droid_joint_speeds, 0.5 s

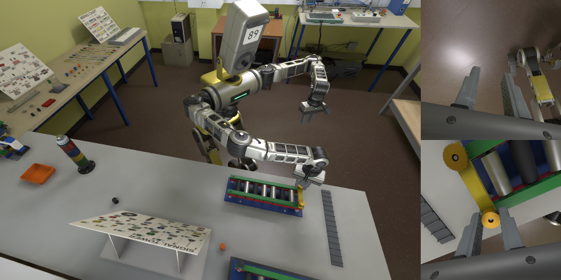R joints 91 0 -98 50 -84 85 111, 549 5 871, 0 0 -100, -87 -49 0, 24. L joints 93 79 -86 130 -85 96 27, 321 300 926, 0 0 -100, -41 -91 0, 30. Torso joints 346. Base. Camera 697 -543 1665, -57 35 -74, 56 83 -4

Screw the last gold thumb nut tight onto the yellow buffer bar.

[0.01, -0.01, -0.03, -0.02, 0.03, -0.01, 1.79, 0.65, 0.00, 0.00, 0.00, 0.00, 0.00, 0.00, 0.00, 0.73, 0.000, 0.000, 0.000, 0.000]
